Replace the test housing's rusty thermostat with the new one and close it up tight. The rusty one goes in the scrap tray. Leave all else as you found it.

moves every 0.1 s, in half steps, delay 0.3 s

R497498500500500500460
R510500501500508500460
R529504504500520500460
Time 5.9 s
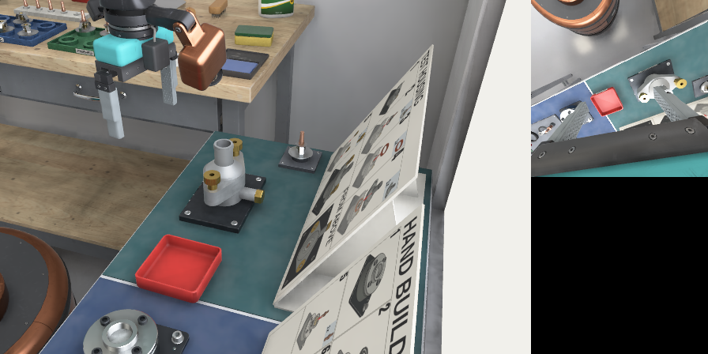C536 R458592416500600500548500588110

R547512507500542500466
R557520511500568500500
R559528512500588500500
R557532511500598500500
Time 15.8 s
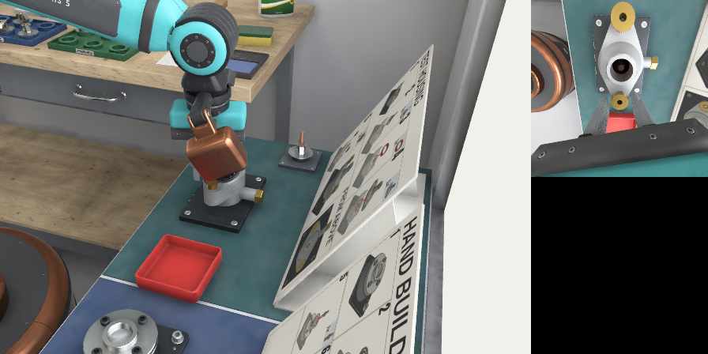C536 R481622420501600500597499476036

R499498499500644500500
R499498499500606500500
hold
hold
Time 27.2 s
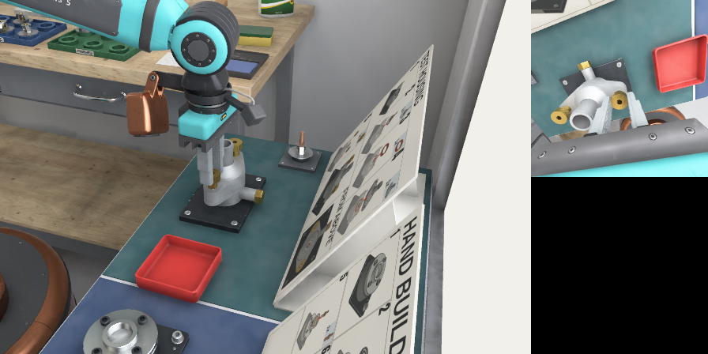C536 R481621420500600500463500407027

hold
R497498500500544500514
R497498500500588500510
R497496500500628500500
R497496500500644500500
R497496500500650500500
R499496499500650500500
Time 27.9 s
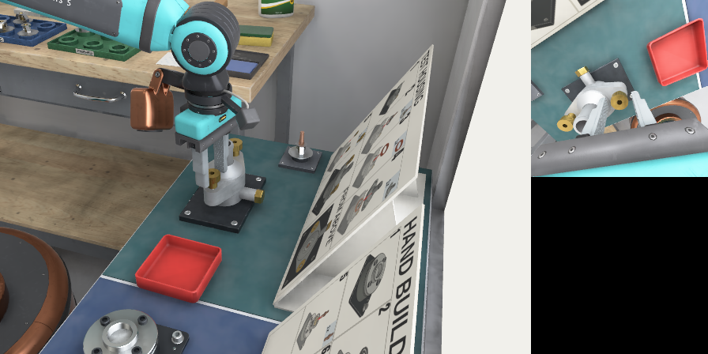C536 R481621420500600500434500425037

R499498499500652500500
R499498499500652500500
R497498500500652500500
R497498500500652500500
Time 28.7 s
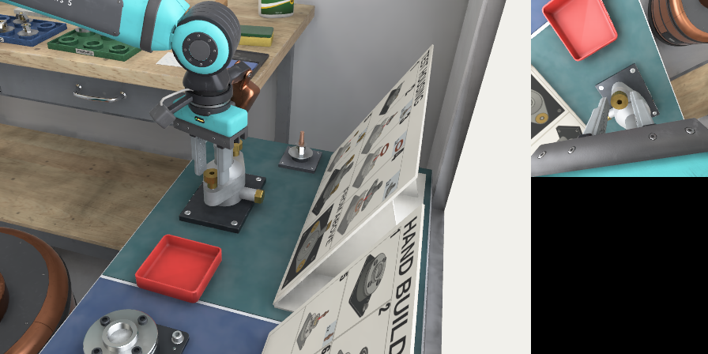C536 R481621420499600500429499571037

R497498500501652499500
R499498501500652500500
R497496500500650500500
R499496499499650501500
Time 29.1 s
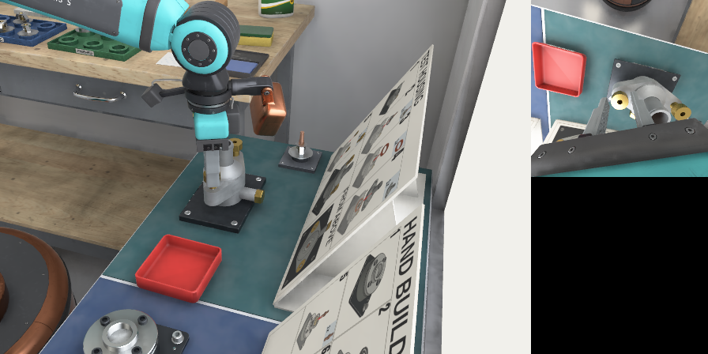C536 R481621420500600501504499600037

R497498500500652500500
R499498499500652500500
R497498500500652500500
R499496499499652501500
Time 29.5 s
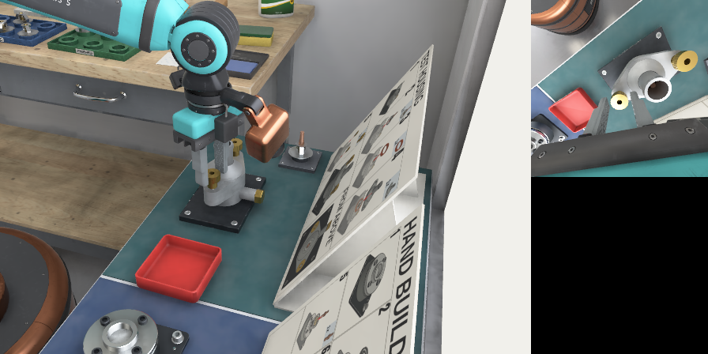C536 R481621420500600501576500565037

R499496499499652501500
R500498500499652501500
R499498501500652500500
R499498501500652500500
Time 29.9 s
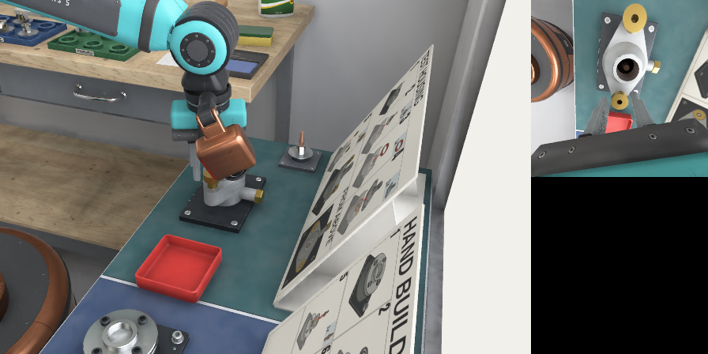C536 R481621420500600501599500489037

R497498500500652500500
R499498499500646500500
R499498499500610500500
R499498499500566500500
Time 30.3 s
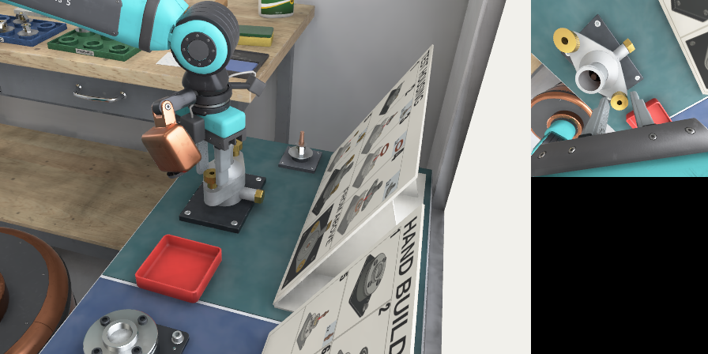C536 R481621420501600500559500419037

hold
hold
R497496500
hold
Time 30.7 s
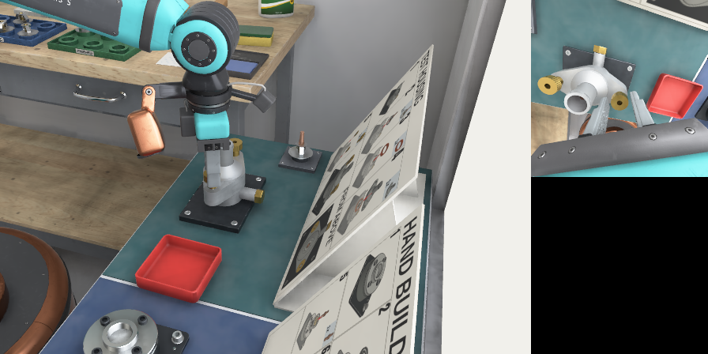C536 R481621420500600500515499401037

R497496500500494500464
R496496499500458500500
R496496499500414500500
R496496499500376500500
R497496497500356500500
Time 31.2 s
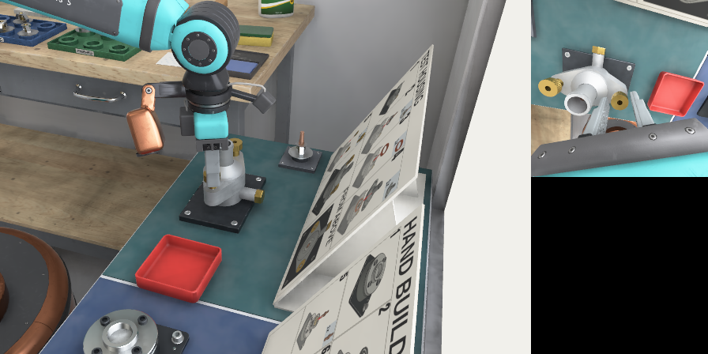C536 R481621420500600500516500401027

R497496497500350500500
R497496497500348500500
R499496499500348500500
R499496499500346500500
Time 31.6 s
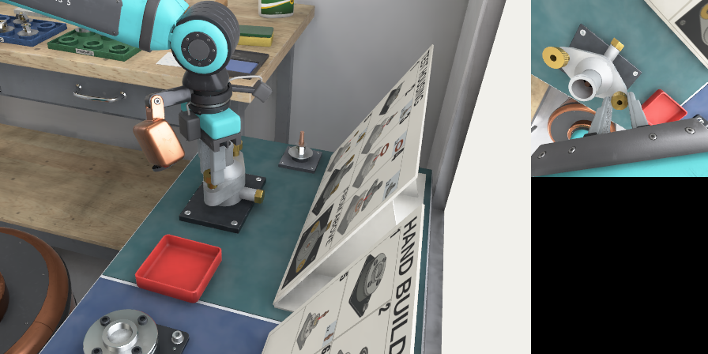C536 R481621420500600500571500429027

R499496499500346500500
R497496497500346500500
R497496497500348500500
R497496497500348500500
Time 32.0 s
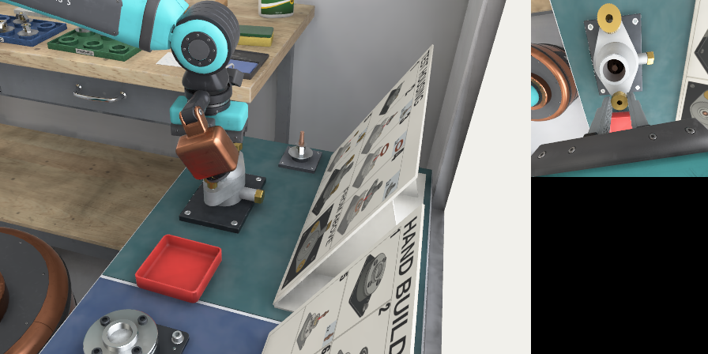C536 R481621420500600500600500503027

R498496496500348500500
R498496496500348500500
R500496497501346499500
R499496499501346499500
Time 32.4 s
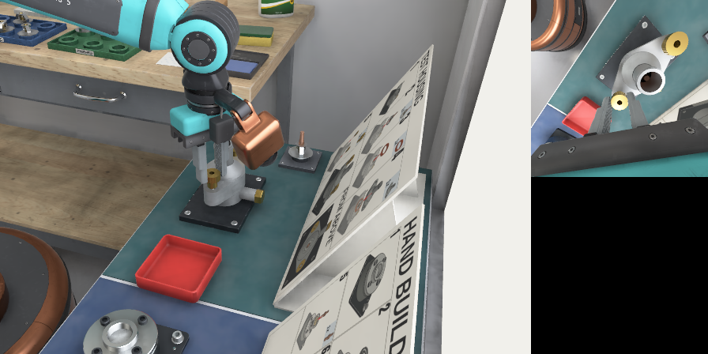C536 R481621420500600500566500576027

R499496499501346499500
R499496499501348499500
R499496499501348499500
R500496500500348500500
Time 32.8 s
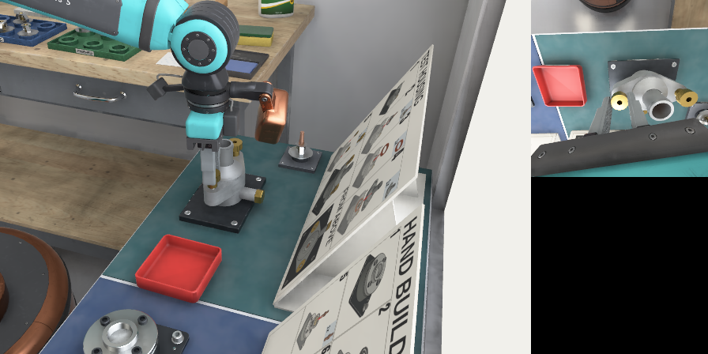C536 R481621420500600500489500599027

R500496500500348500500
R499496501500348500500
R499496501500348500500
R497496500500348500500
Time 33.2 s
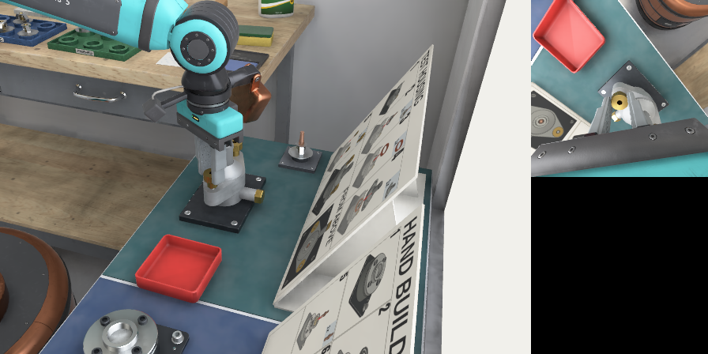C536 R481621420500600500420500559027

R497496500500348500500
R497498500500348500500
R497498500500348500500
R497498500500352500500
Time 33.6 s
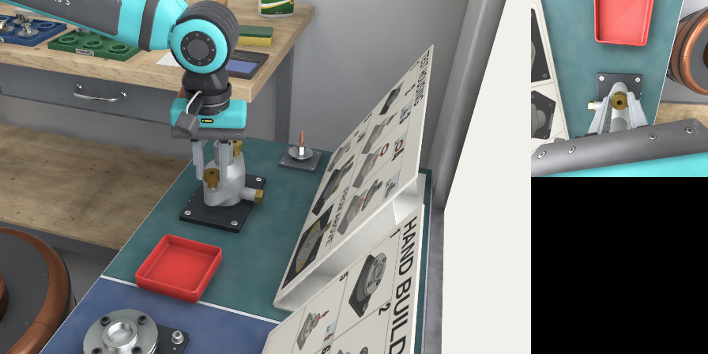C536 R481621419500600500402500481027

R497498500500388500500
hold
hold
R497498500500492500500
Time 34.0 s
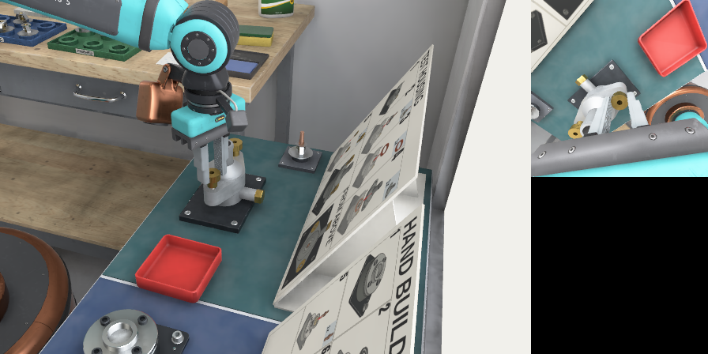C536 R481621419500600500446500416027

hold
hold
R497498500500546500515
R496498502500592500510
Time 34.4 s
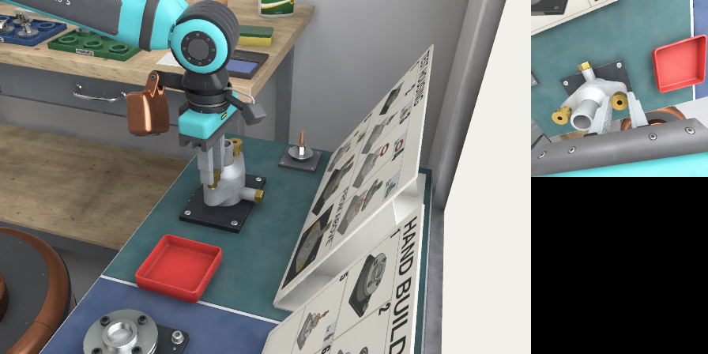C536 R481621419500600500463500407027

R497496500500630500500
R497496500500646500500
R499496499500650500500
R499498499501652499500
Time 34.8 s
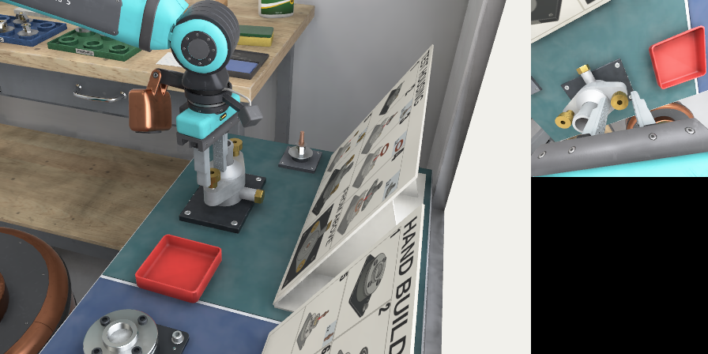C536 R481621420500600500440500420037

R499496499501652499500
R496496499501652499500
R496496499500652500500
R497496500500652500500
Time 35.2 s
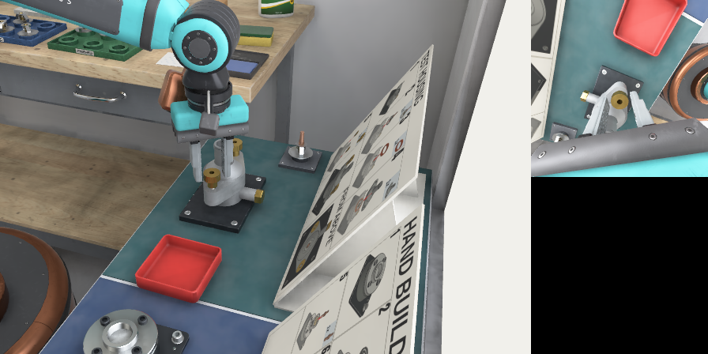C536 R481621420500600500401500488037

R497498500500652500500
R497498500501652499500
R497498500501652499500
R496498499500652500500
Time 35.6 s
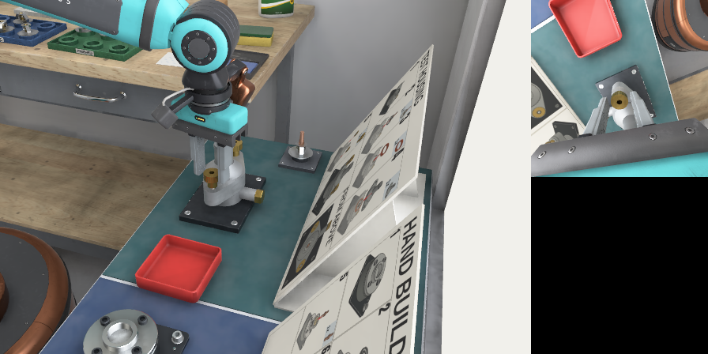C536 R481621420499600500424500565037

R499498499500652500500
R499498499500650500500
R500496500499650499500
R499496499500652500500
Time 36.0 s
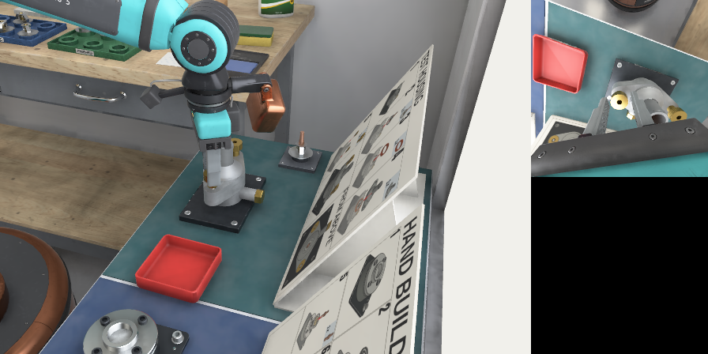C536 R481621420500600501496499600037

R497496500499652501500
R497498500500652500500
R497498500499652501500
R497498500500652500500
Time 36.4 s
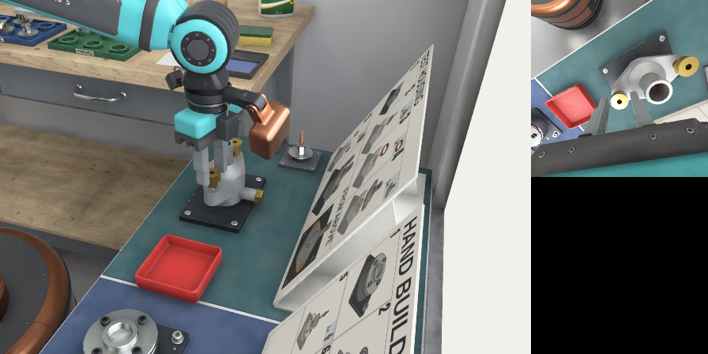C536 R481621420500600501570499571037

R499498499500652500500
R499498499500652500500
R499496499500652500500
R499496499500652500500
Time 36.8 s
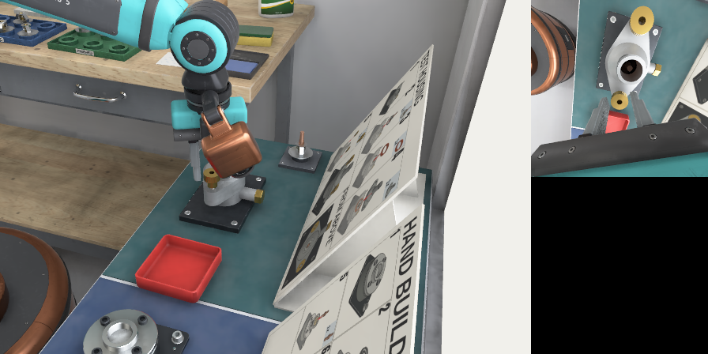C536 R481621420500600501600500497037

R497496500500652500500
R497498500501644501500
R497498500501606501500
hold
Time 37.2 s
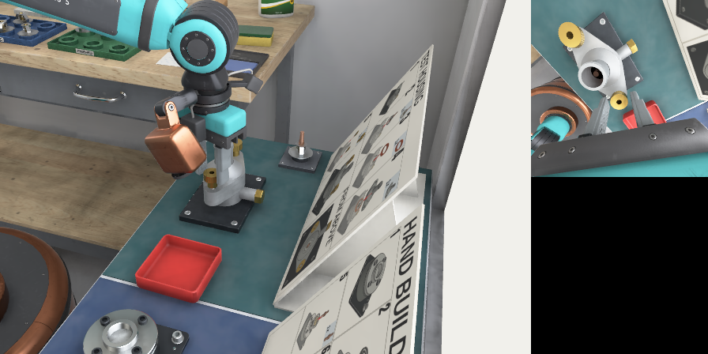C536 R481621419501600500566499425037

hold
hold
R497498500500502500500
hold
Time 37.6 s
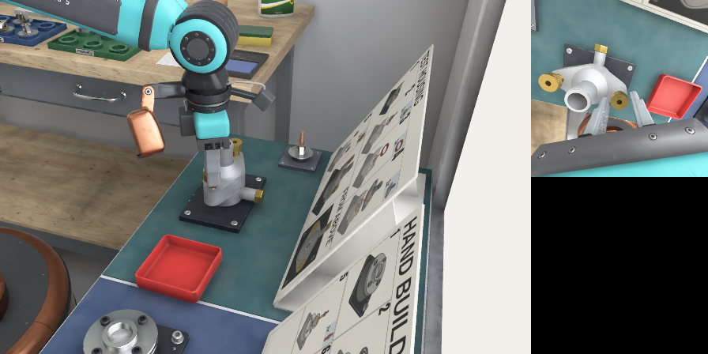C536 R481621420500600500516500401037

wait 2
R499496499
hold
R499494499
R496494499
R496494499
hold
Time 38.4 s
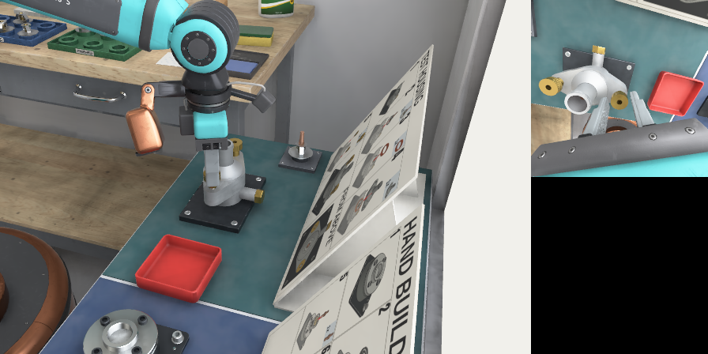C536 R481621419500600500514500401037

hold
hold
R499496499500454500464
R499496499500408500500
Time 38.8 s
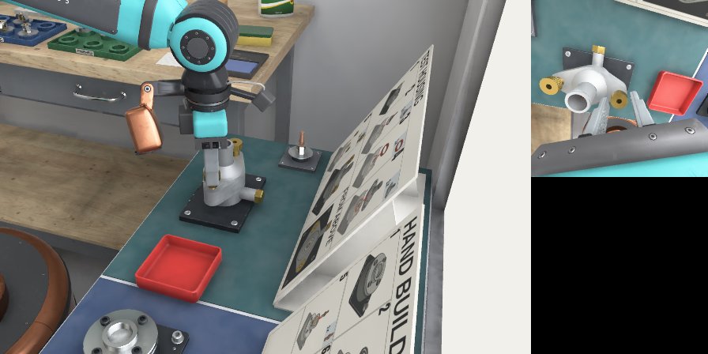C536 R481620419500600500514500401037

R499496499500370500500
R499496499500356500500
R499496499499350499500
R499496499499348499500
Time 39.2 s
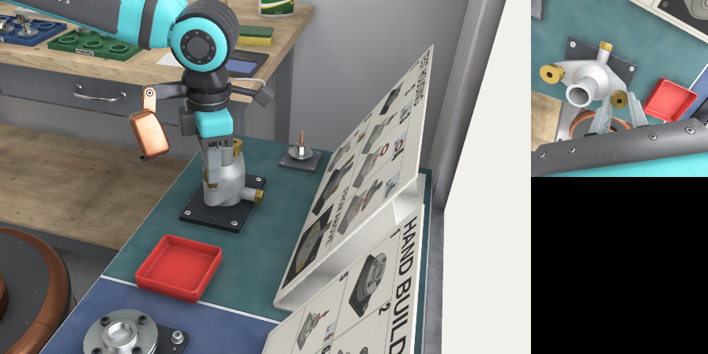C536 R481620420500600500548500412027

R497496500501348499500
R497496500501350499500
R497496500501350499500
R497496500501350499500
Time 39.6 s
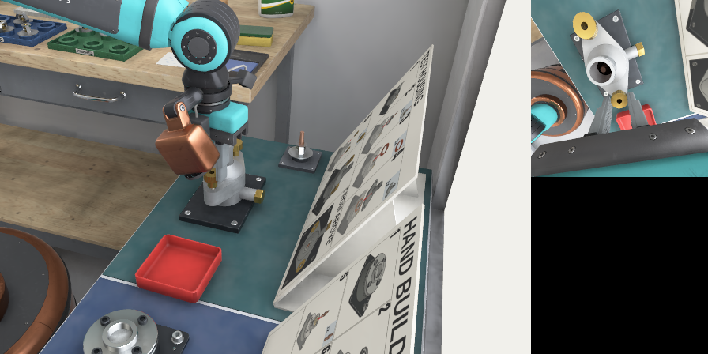C536 R481620420500600500597500475027

R497496500501348499500
R497496500501348499500
R496496499501348499500
R496494499501350499500
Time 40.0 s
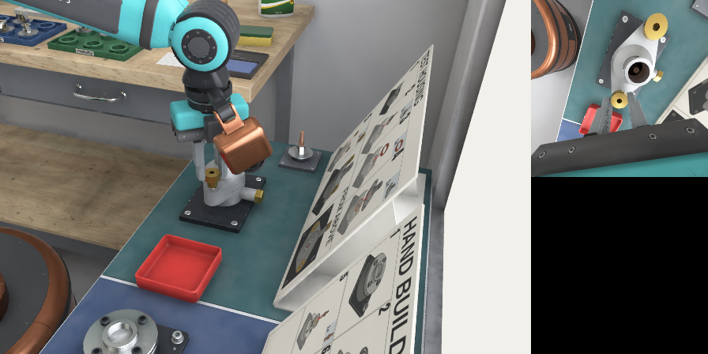C536 R481620420500600500585500553027

R496494499501350499500
R496494499501350499500
R496494499500348500500
R496494499500348500500
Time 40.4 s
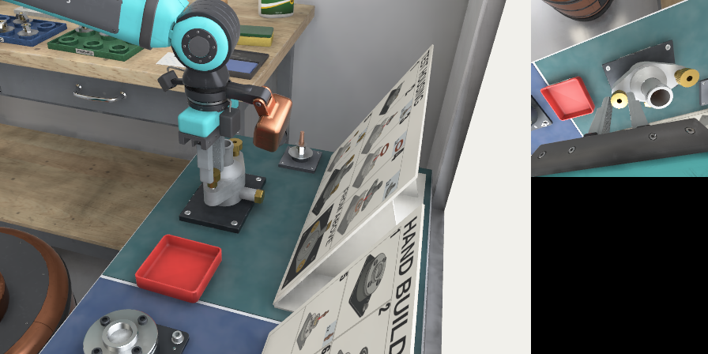C536 R481620420500600500519500598027

R496494499500348500500
R496492499500350500500
R496492499500350500500
R497494497499356501500
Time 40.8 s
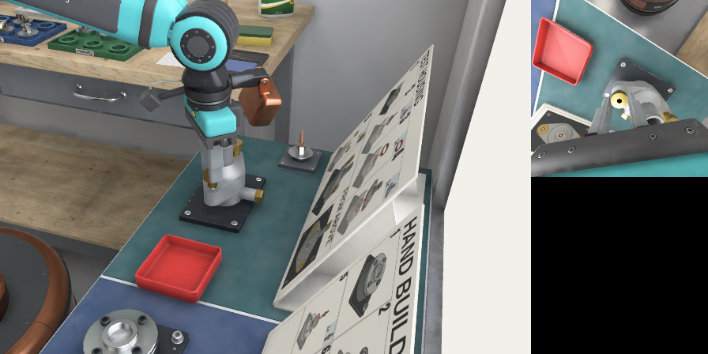C536 R481620420500600500441500581027

R497496497499394501500
hold
hold
hold
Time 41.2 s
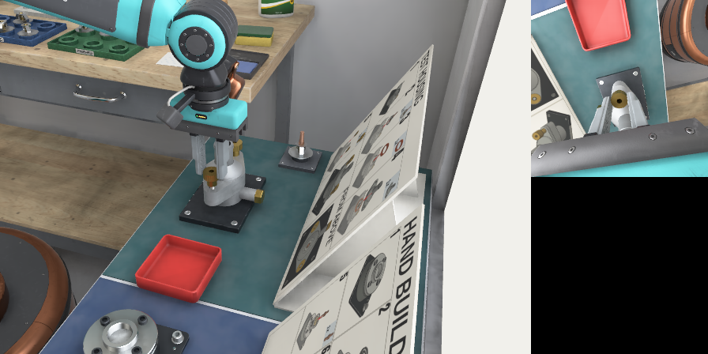C536 R481619420501600500402501517027

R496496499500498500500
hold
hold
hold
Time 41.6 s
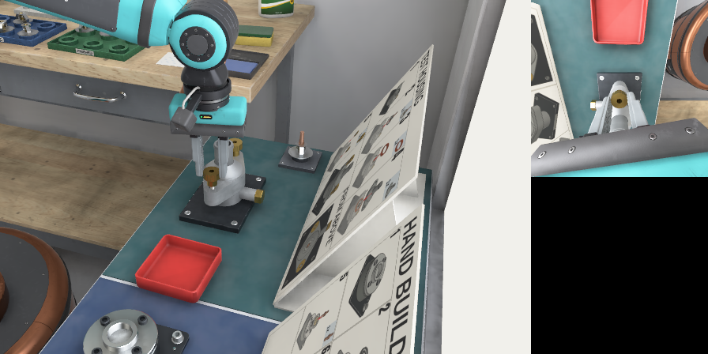C536 R481619420500600500400500507027

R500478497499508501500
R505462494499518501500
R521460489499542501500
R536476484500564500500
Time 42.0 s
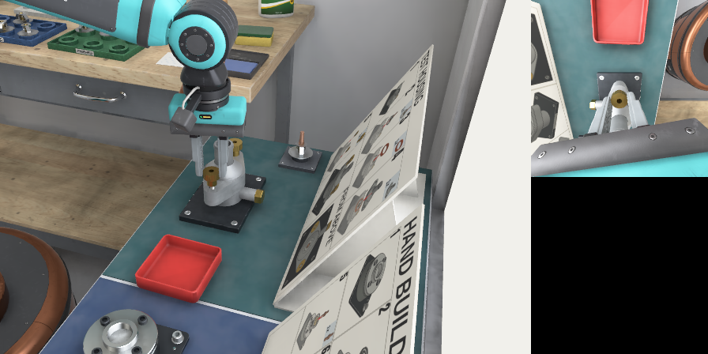C536 R481619420500600500400500507027

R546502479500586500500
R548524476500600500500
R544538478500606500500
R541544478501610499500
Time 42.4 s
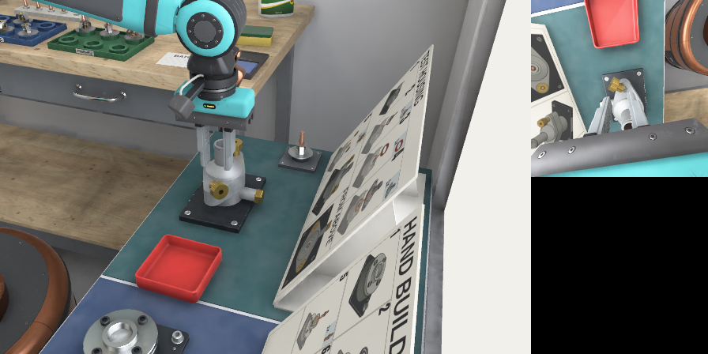C536 R485615418499600500406500535021

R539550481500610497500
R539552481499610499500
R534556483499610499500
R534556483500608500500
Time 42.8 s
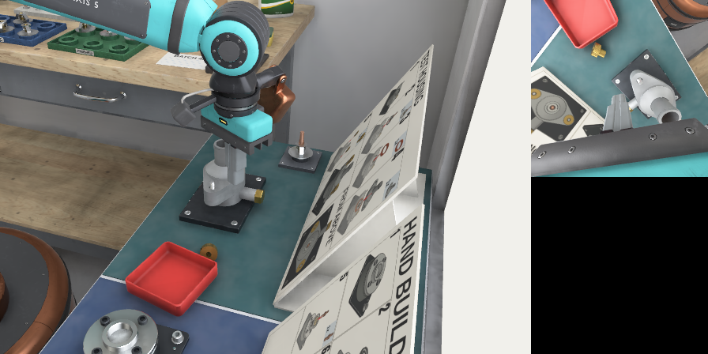C536 R493621414499600501441499581000

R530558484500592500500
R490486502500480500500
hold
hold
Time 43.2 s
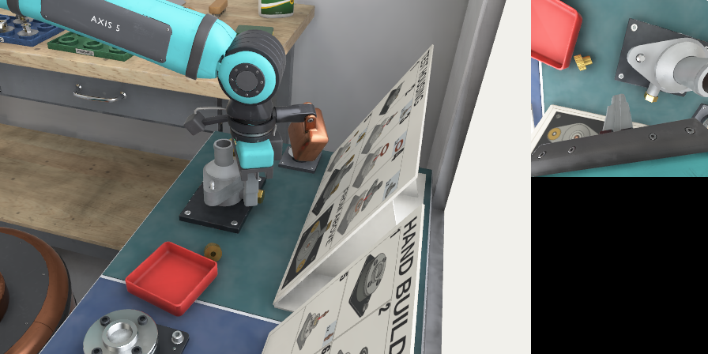C536 R498631412499600501495499600000

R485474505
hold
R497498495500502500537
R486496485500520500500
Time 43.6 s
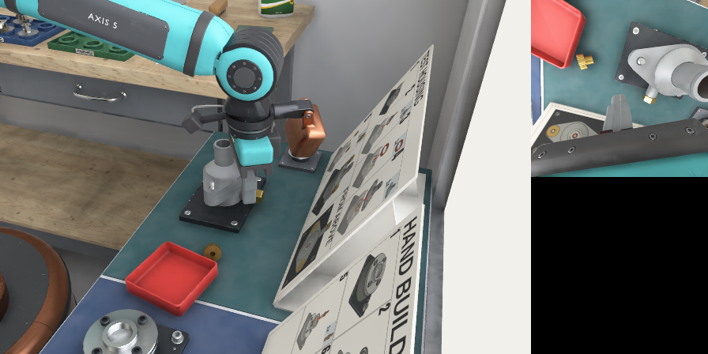C536 R496627413500600500474500597000

R479496473501542499500
R474496469501566499500
R476496467500584500500
R476498470500594500500
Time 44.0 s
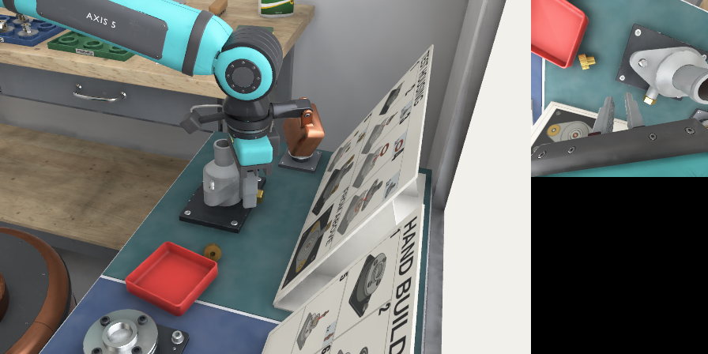C536 R495627411499600500481500598037

R476498470499598501500
R476498470499600499500
R477498472499600499500
R479498473499600499500
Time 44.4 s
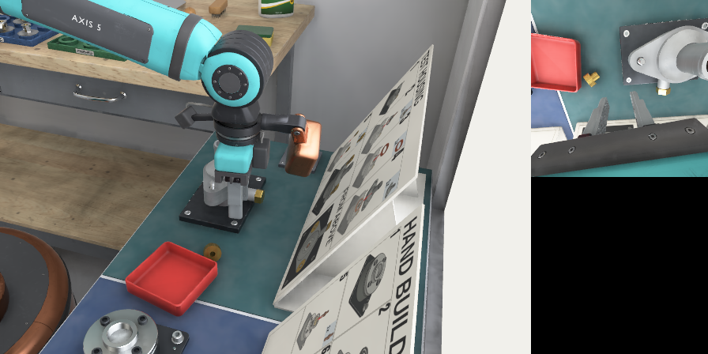C536 R492627406500600501528499596037

R479500473500600500500
R479502473500600500500
R479504473500600500500
R477506472499600501500
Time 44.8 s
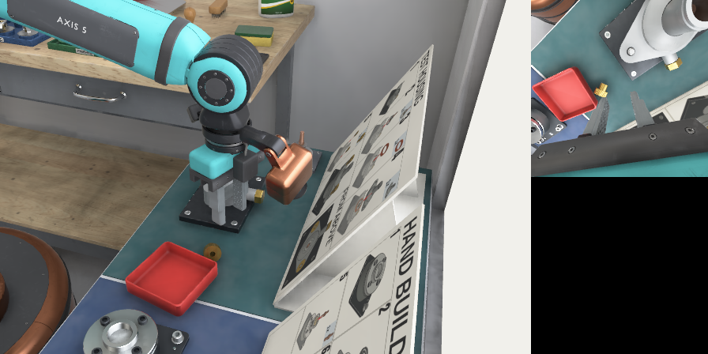C536 R489627402500600500574499568037

R477510472499594501500
R480520474500576500500
R483526480500554500500
R489520488
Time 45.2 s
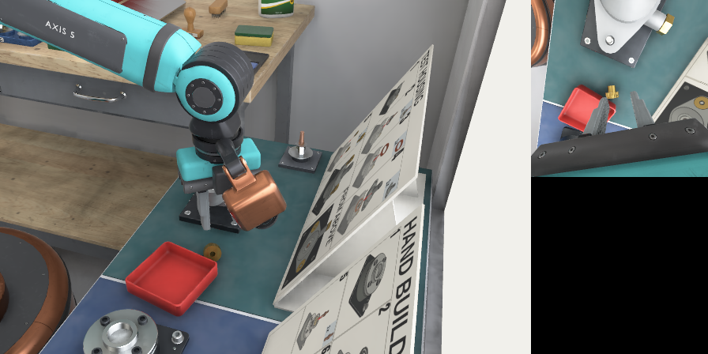C536 R486628397500600500598500520037

hold
hold
hold
hold
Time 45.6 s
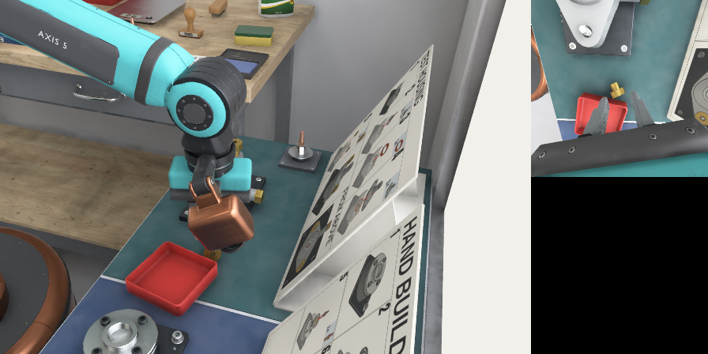C536 R484632395500600500600500497037

hold
hold
R497498500
R499500501
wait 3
R493514502500506500500
R492530503500510500500
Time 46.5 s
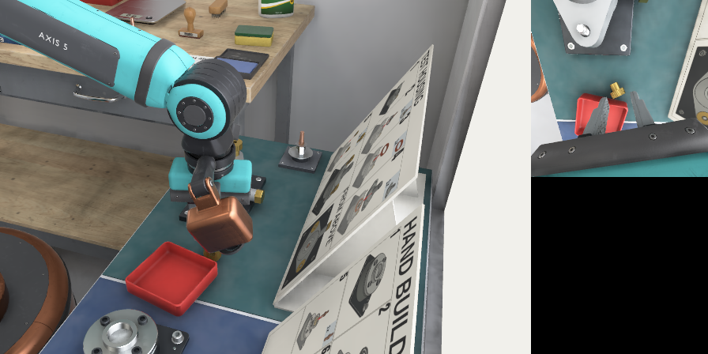C536 R484632395500600500600500497037

R492544503
R493546502
R496538502
R497528500
R499516501
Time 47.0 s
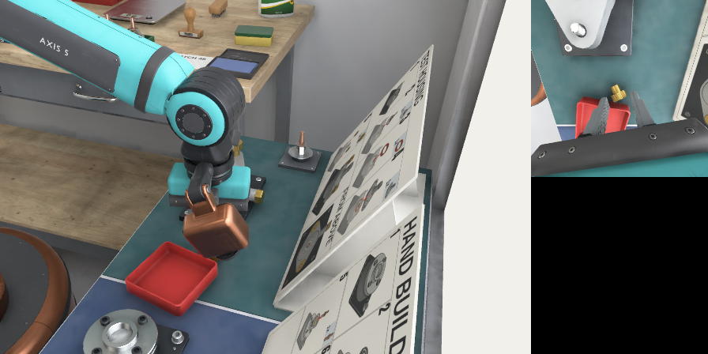C536 R483637395500600500600500493037

hold
R497502500
hold
R497498500500500500463
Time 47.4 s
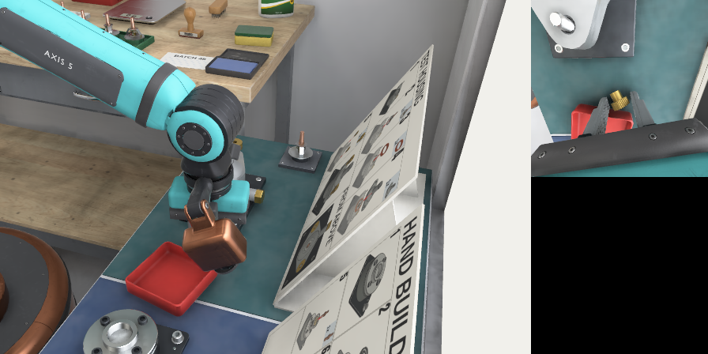C536 R483642396500600500600500492037

hold
hold
hold
hold
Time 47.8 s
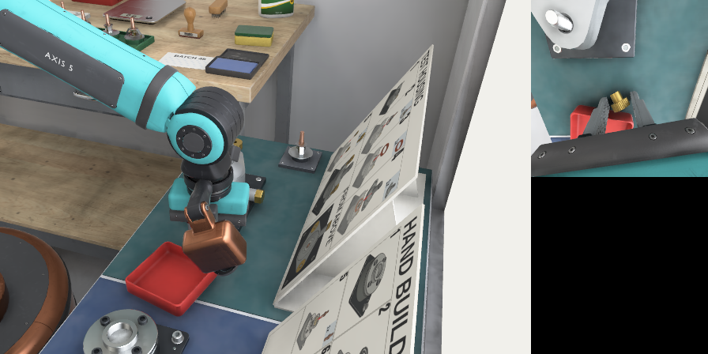C536 R483642396500600500600500492029

hold
R497476500497496495500
R493458502492490491500
R488446508483478480500
R482448514473466470500
R478458518465458464500
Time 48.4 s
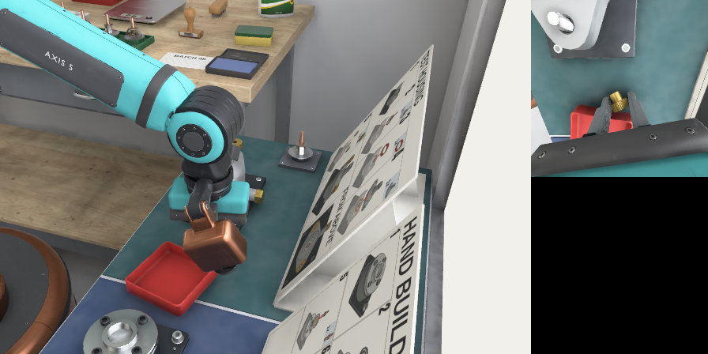C536 R483640396502600499600498494029

R476468521460454461500
R473476521455452463500
R474482523454452464500
R472488523450454466500
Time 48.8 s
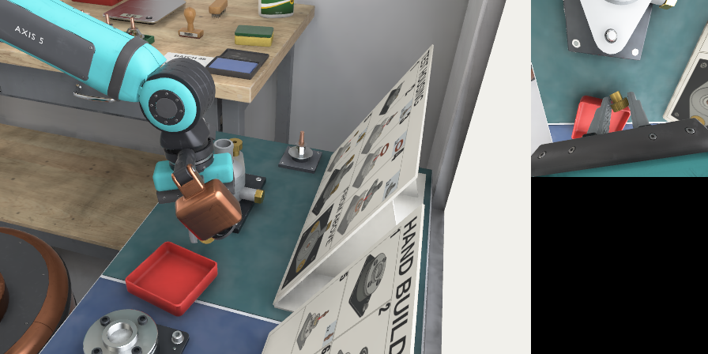C536 R480633398519597485597483515029

R470494524447458469500
R470500524443460471500
R470504524443462473500
R474508523445464475500
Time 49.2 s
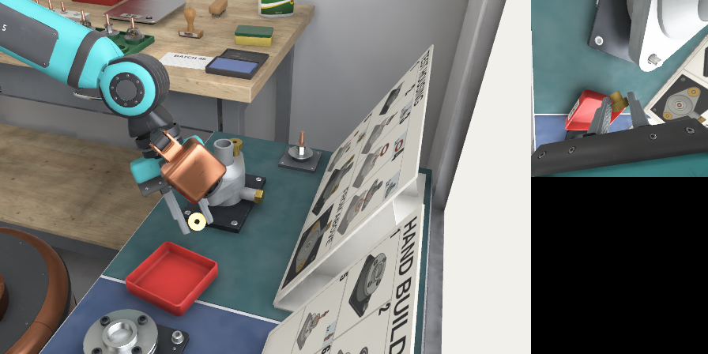C536 R476631401542585469586474544029

R476512521449468479500
R480520517452472481500
R484530515460478485500
R491534510470484489500
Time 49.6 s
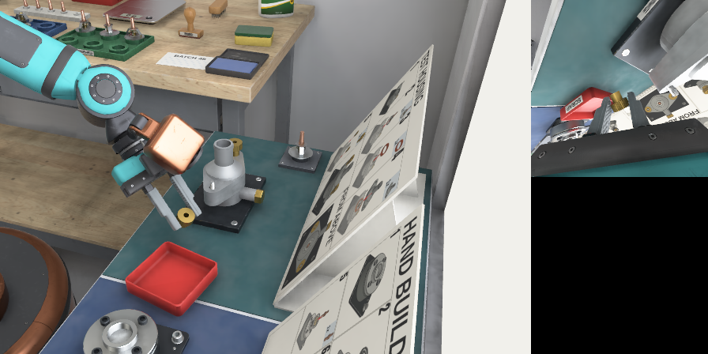C536 R472633404560567455572480567029

R493530507
R497522503
R497514500
R500508500
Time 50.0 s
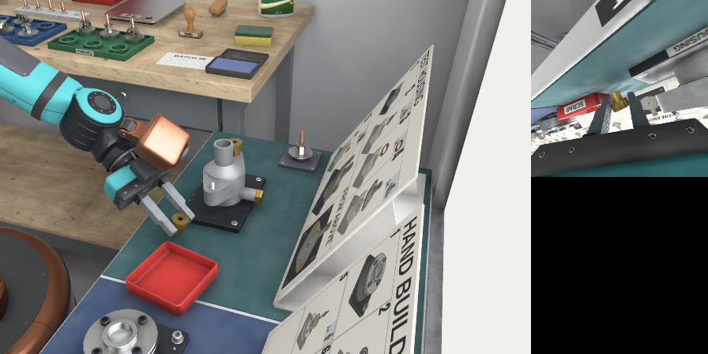C536 R470638406569553451564489576029

hold
hold
R497498500
hold
